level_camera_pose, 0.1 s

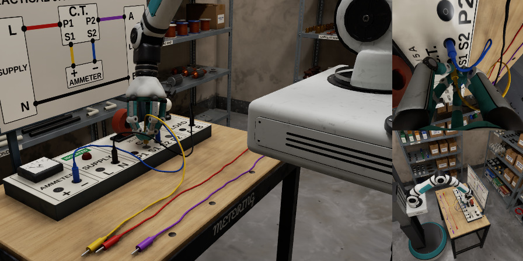R -133 389 971, -3 93 -37, -4 -37 -93, 9, tips 0 -24 143, 8 -4 146, 4 5 143, -5 5 144, -9 -4 146. Base. Camera 1267, 0 36 93, 100 1 0
R467597493497593463496463407009t500500500i500500500m500500500r500500500l500500500 B500500500

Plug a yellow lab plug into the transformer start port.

R467599493497593463496463407016t500514492i471511475m485480480r517479479l529510477
